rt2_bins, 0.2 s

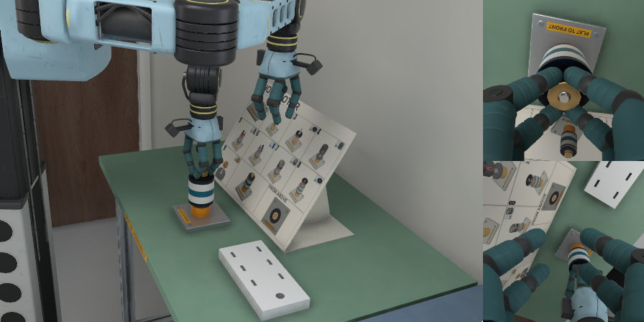R 479 -92 300, 0 0 -100, -66 -76 0, 28, tips 19 -22 131, 19 22 131, -19 22 131, -19 -21 131. L 330 -18 130, 0 0 -100, -50 87 0, 0, tips 19 8 130, 19 -9 131, -19 -8 130, -19 9 131. Base. Camera 307 -1137 677, 9 90 -42, 100 -8 5

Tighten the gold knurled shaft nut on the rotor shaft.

0 128 128 128 128 128 128 191 128 128 128 128 128 128 128 128 128 128 128 128 128 128 128 128 128 67 255 128 129 128 128 126 129 128 126 128 128 130 129 128 128 128
